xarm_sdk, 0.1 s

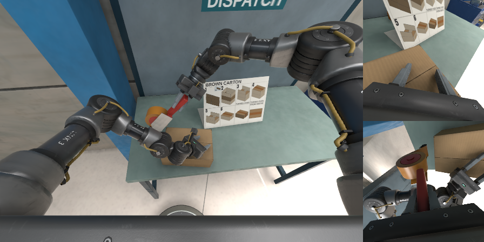R 521 17 1186, -39 57 -73, -5 -80 -60, 22. L 477 -113 969, 56 -60 -57, -73 -69 0, 60. Base. Head 0 52. Camera 124 0 1588, 62 0 -78, 0 -100 0
right.set_servo_cartesian([521.5, 17.1, 1185.6, -140.7, 19.9, 12.0])
right.set_gripper_position(169)
left.set_servo_cartesian([476.8, -113.1, 969.0, 180.0, -55.3, -46.6])
left.set_gripper_position(465)
base.move(0.0, 0.0, 0.0)
head.move(0.0, 51.5)

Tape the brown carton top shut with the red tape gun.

right.set_servo_cartesian([504.8, 62.6, 1177.3, -150.1, 22.0, 8.6])
right.set_gripper_position(0)
left.set_servo_cartesian([475.9, -112.4, 959.1, 180.1, -53.9, -47.0])
